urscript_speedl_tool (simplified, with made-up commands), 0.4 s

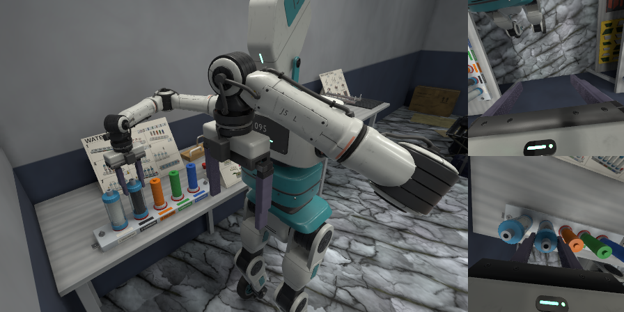R -395 546 766, 0 100 0, 66 0 75, 56. L -4 330 398, 0 100 0, 67 0 -74, 128. Base. Camera 1516, -1 48 88, 100 2 0

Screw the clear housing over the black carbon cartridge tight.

right: speedl(in_tool([0.001, 0.000, 0.001, 0.01, 0.00, 1.61]), a=5)
right: rq_move(149)
left: speedl(in_tool([0.000, 0.000, 0.000, 0.00, 0.00, 0.00]), a=5)
left: rq_move(0)
set_base([0.000, 0.000, 0.000])
